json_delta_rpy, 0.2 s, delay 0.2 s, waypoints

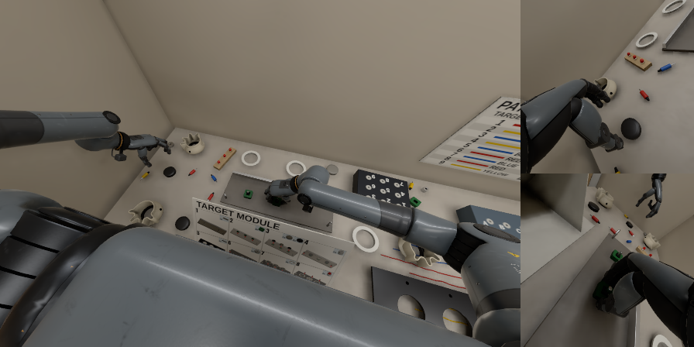R 417 42 29, 0 0 -100, -1 100 0, 29, tips 17 23 124, 25 68 125, 6 69 124, -14 42 56. L 422 564 116, -1 0 -100, -95 32 1, 73, tips 17 -2 124, 28 -91 125, 6 -91 125, -13 -40 66. Base. Head 17 57. Camera 116 22 693, 52 16 -84, 29 -96 0

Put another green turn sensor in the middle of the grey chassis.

{"right": {"position": {"x": 0.2, "y": -1.0, "z": -4.1}, "rotation": {"roll": 0.1, "pitch": -0.1, "yaw": -0.1}, "grip": 0.15, "thumb": {"thumb_x": 1.9, "thumb_y": 19.1, "thumb_z": -4.8}, "index": {"index_x": -1.1, "index_y": -12.6, "index_z": -2.9}, "middle": {"middle_x": 0.0, "middle_y": -8.2, "middle_z": -2.6}, "ring": {"ring_x": 0.3, "ring_y": -0.9, "ring_z": 0.7}}, "left": {"position": {"x": 0.3, "y": -0.6, "z": 0.3}, "rotation": {"roll": 0.1, "pitch": 0.0, "yaw": 0.0}, "grip": 0.75, "thumb": {"thumb_x": 0.2, "thumb_y": -0.7, "thumb_z": 0.0}, "index": {"index_x": 0.1, "index_y": -0.2, "index_z": 0.0}, "middle": {"middle_x": 0.0, "middle_y": -0.2, "middle_z": 0.0}, "ring": {"ring_x": -0.3, "ring_y": -0.6, "ring_z": -0.6}}, "base": {"forward": 0.1, "left": 0.0, "turn_left": 0.0}, "head": {"pan": -0.6, "tilt": -0.2}}
